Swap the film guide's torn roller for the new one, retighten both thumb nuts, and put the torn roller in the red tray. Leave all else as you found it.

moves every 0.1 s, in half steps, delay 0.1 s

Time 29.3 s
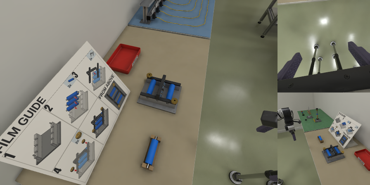C556 R579603265500600500519500598110e575571179

hold
B501499500
B504495498
B509489497
B514482495
B519477493
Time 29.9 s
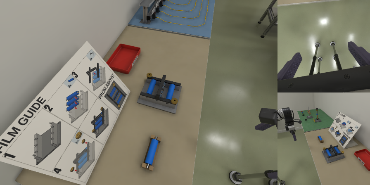C556 R578603267500600500519500598110e574571181

B522472492
B526467491
B529463490
B532460488
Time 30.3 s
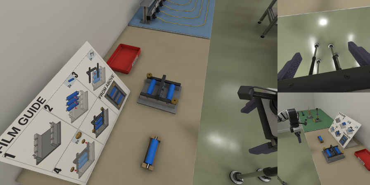C556 R573603283500600500521500598110e567571197

B533458487
B535456487
B535455487
B536454487
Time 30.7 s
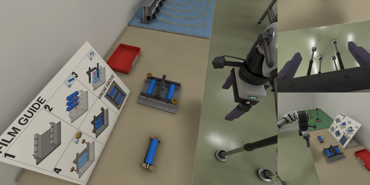C556 R565603307500600500525500597110e556571221

B535455487
B535456487
B533459488
B531461489
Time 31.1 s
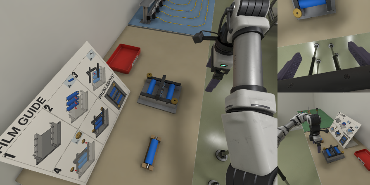C556 R558603333500600500528500596110e546571248

B528465490
B525469491
B521474492
B517478494
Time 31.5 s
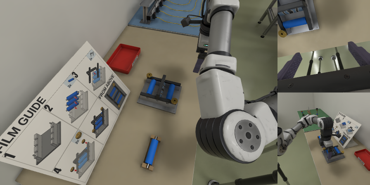C556 R553603354500600500531500595110e538571269

B512484495
B508490497
hold
hold
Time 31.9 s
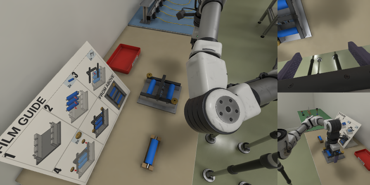C556 R551603365500600500533500595110e535571280

hold
hold
hold
R494504487500506500460e512488480
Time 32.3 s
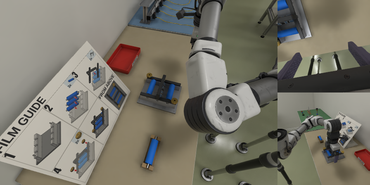C556 R551603365500600500532500595110e535571280

R485508470500512500460e525480455
R477514451500518500460e541474431
R473520439500522500500e554472421
R469522432500526500460e564468417
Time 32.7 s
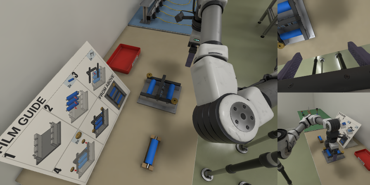C556 R548604359500600500540500592101e539568272

R469520432500526500460e566470423
R469520432500526500471e558496435
R469520435500526500500e547524444
R469522435500528500500e544538450
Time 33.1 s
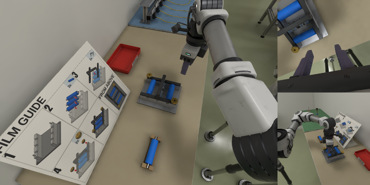C556 R542609346500600500555500583044e552563257

R470522434498528501500
R469522432498526501500
R467524433500526500500
R470534439500524500500
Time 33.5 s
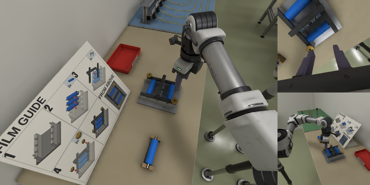C556 R536613332500600500570500571043e561571247

R476542450498520501500
R488542471498512501500
R497534490
R500520500
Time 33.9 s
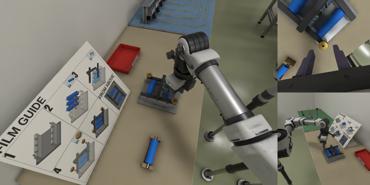C556 R531620322500600500579500561043e568579241

R500508500
hold
hold
R500508500
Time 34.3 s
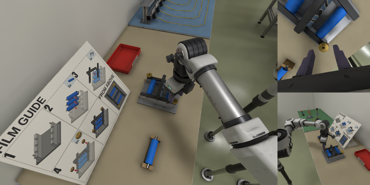C556 R531624322500600500580500560043e569580241

R500516500
R500526500
R500530500
R501528502
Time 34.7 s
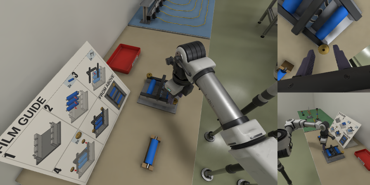C556 R531627322500600500580500560043e569582241

R501520502
R500510500
hold
hold
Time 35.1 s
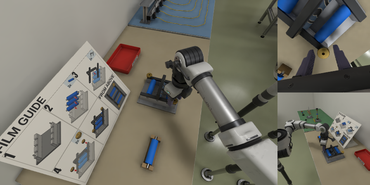C556 R531631322500600500580500560043e569584241

hold
R500500500500500500460
R500500500500500500460
R500500500500500500460
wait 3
R500500500500500500460
hold
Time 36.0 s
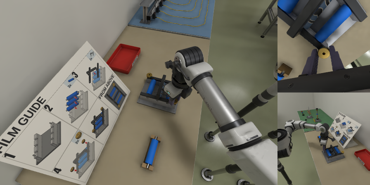C556 R531631322500600500580500560026e569584241

hold
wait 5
R501500502500480500500
R501500502500454500500
R501500502500426500500
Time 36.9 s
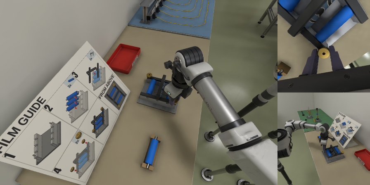C556 R531631322500600500574500567026e569584241

R501500502500406500500
R503500503500396500500
R503502503500394500500e498500501
R503502503502392499500
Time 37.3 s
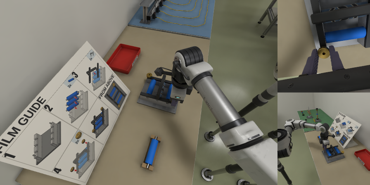C556 R531631322500600500518500598026e570582241

R503502503502392499500
R503502503502392499500
R503502503502392499500
R502502506500392500500
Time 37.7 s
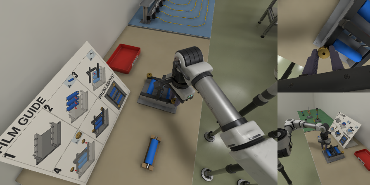C556 R531631321500600499446500584026e570581241

R502502506500394500500e499498498
R502502506503394500500
R502500506503392500500
R501500504503392500500
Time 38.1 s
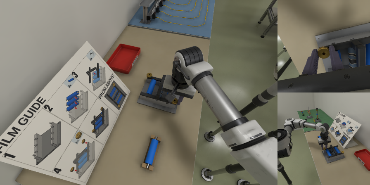C556 R531631321500600499403500525026e570580241

R500500506501392502500
R500500506501392502500e500494500
R500500506501392502500
R500500506501394502500
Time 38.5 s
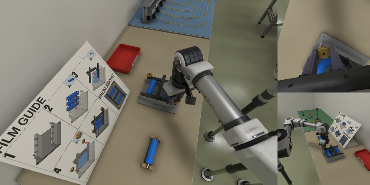C556 R531631321501600499412500452026e570577241

R500500506501394502500e500496500
R500500506501392502500
R500500506500392503500
R498500504500392503500
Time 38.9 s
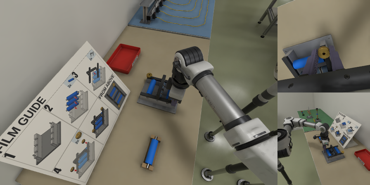C556 R531631321501600500468500405026e570576240

R498500504501392502500
R498500504500392500500e497494503
R498500504500392500500
R498500504501392502500
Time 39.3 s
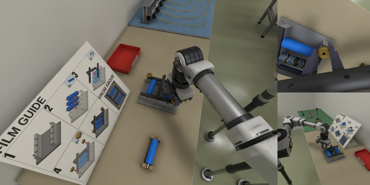C556 R531631322500600500541500409026e570574240

R498500504500392500500
R500500503500392500500
R500500503500396500500
R498500501500414500500e498490504
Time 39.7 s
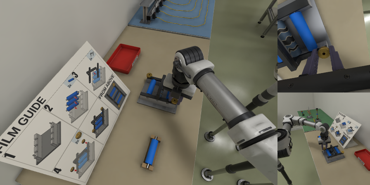C556 R531631322500600500592500461026e571571241

R498498501500436500500
R498498501500464500500
hold
hold
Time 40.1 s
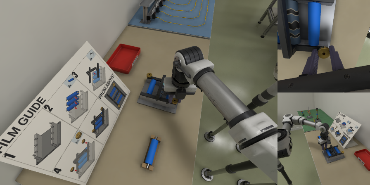C556 R531631322500600500600500498026e571569241

hold
R500498503500500500514
R500498503500500500511
hold
R500500500
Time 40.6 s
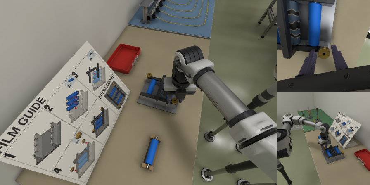C556 R531630322500600500600500498040e571569241

R499502498500510500500
R500502497500530500500
R500500500500558500500
R500500500500584500500
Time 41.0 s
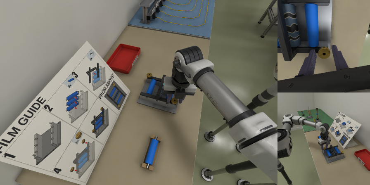C556 R531631322500600500599500485037e571569241

R500500500500600500500e497518500
R500500500500604500500
R500500500500606500500
R500500500500606500500
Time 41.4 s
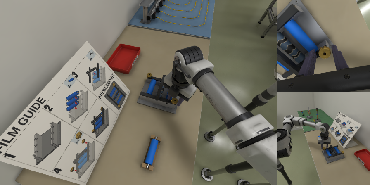C556 R531631322500600500566500425037e570572241

R500500500500606500500
R501500502501606502500
R501500502501606502500e500518500
R500500500500606500500
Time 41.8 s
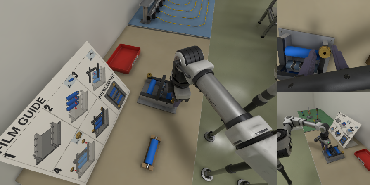C556 R531631322500600500498500400037e570574241

R500500500500608500500
R500500500500608500500
R500500500500606500500
R500500500500606500500e497516503
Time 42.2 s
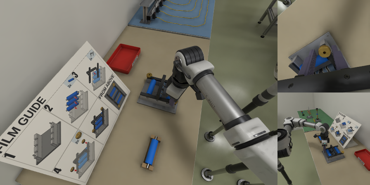C556 R531631322500600500430500429037e570577240

R500502500500606500500
R500502500500606500500
R500500500500606500500
R500500500500606500500
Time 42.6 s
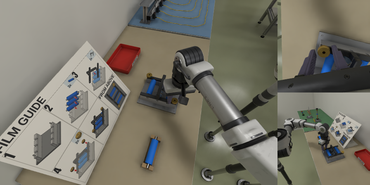C556 R531631322500600500400500495037e570579241

R500500500500606500500
R500500500500606500500e498514501
R500500500500606500500
R500500500500606500500
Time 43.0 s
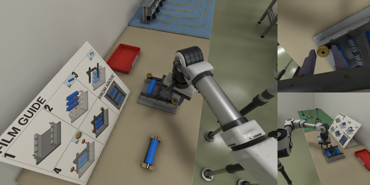C556 R531631322500600500424500565037e570581241

R500500500500606500500
R500500500500606500500
R500500500500606500500
R500500500500606500500
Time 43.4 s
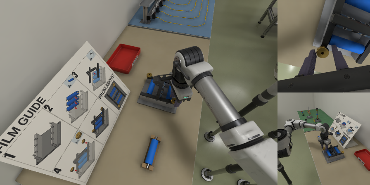C556 R531631322500600500488500599037e570582241

R500502500500608500500e498512501
R498502501498608501500
R498502501500596500500
R500500500500574500500
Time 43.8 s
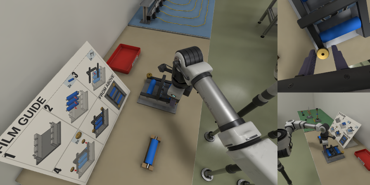C556 R531631322500600500559500581037e569584241

R502500499500548500500
hold
R500500500500506500500
hold
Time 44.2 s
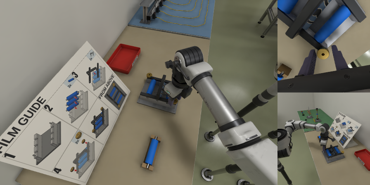C556 R531631322500600500580500560037e569584241

hold
R500500500500498500463
hold
R500500500500500500500
hold
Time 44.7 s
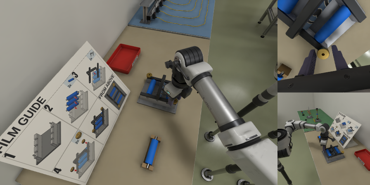C556 R531631322500600500579500561033e569584241

hold
hold
R503500500500490500500
R503500500500470500500
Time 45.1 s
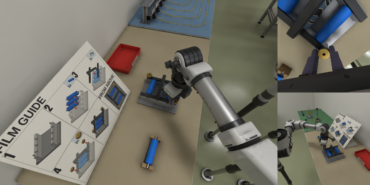C556 R531631322500600500579500561026e569584241

R503500500500442500500
R503500500500416500500e500502500
R503498500500400500500
R503498500500394500500
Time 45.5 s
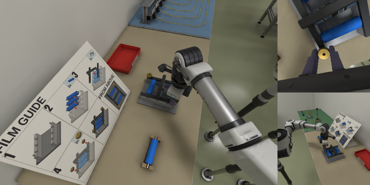C556 R531631322500600500545500589026e569583241

R504498499500392500500
R503498500500392500500
R503498500500392500500e500496500
R504498502502392499500
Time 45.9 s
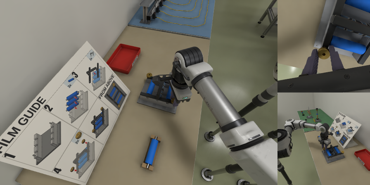C556 R531631321500600500472500596026e570582241

R504498502502392499500
R503498503502392499500
R503498503500392500500
R503498503500392500500e499494498
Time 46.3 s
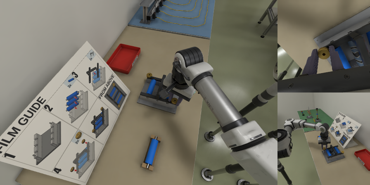C556 R531631321500600500414500551026e570581240

R501498504502394499500
R500498503503394500500
R500498503501392502500
R498498504501392502500
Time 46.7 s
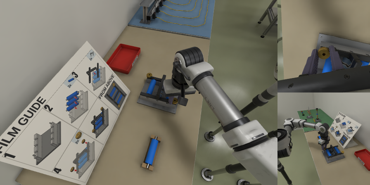C556 R531631321500600500402500480026e570579240

R498498504501392502500e500492500
R498496504501392502500
R497496503501392502500
R495496504501392502500
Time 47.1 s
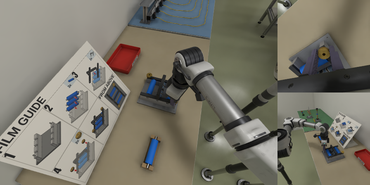C556 R531631321501600500442500418026e570577240

R495496504500392503500e497492503
R494496502500392503500
R496496501498392501500
R496496501498392501500
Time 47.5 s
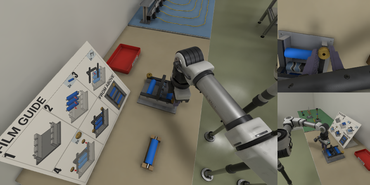C556 R531631322501600500513500401026e571575240

R494496500498392501500
R496496498498392501500
R496496498498390501500e500484503
R496494498498390501500
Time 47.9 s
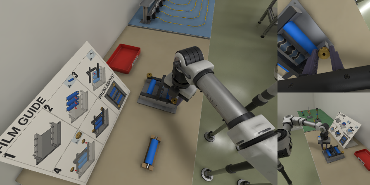C556 R531631322501600500577500436026e571572240

R497494497498402501500
R497496497498424501500
R499496496498450501500
hold
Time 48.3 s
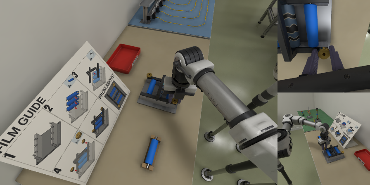C556 R531631322500600501600500492026e571569241

R500496497498492501500
hold
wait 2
R500496497498500501514
R500496497498500501511
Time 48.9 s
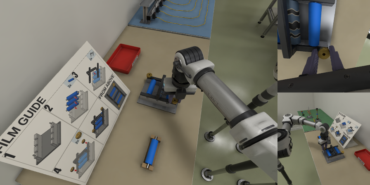C556 R531631322500600501600500499026e571568241

hold
R500496497
hold
hold
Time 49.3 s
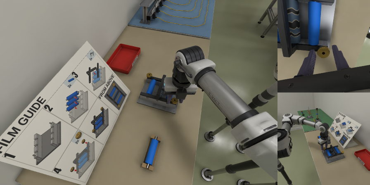C556 R531630321500600500600500499037e571568241

R500500500500510500500e499512498
R500500500500530500500e499512498
R500500500500558500500
R502500499499584498500
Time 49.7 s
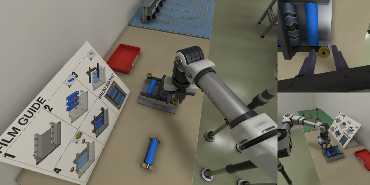C556 R531630322499600500599501485037e571570240

R500500500499600498500
R500500500500606500500
R500500500500606500500e499522498
R500500500500606500500
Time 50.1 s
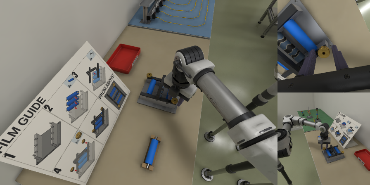C556 R531630321500600500566500425037e571571240

R498500501500606500500
R500498500500606500500
R500498500500606500500
R500500500500606500500
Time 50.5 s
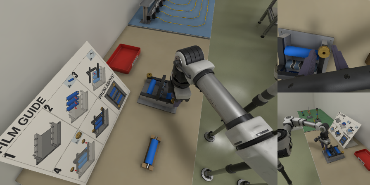C556 R531630322500600500497500400037e570574240

R499500498500606500500
R499500498500606500500e498518501
R500500500500606500500
R501500502500606500500
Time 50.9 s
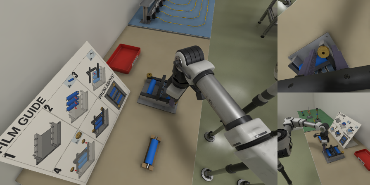C556 R531630321500600500430500428037e570577240

R500500500500608500500
R500500500500608500500
R500500500500606500500
R500500500500606500500
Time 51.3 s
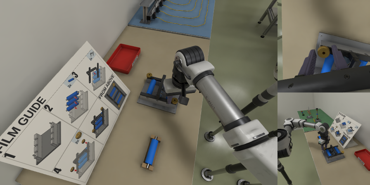C556 R531630322500600500400500496037e570579240

R500500500500606500500e498516501
R500500500499606498500
R500500500499606498500
R500498500500606500500
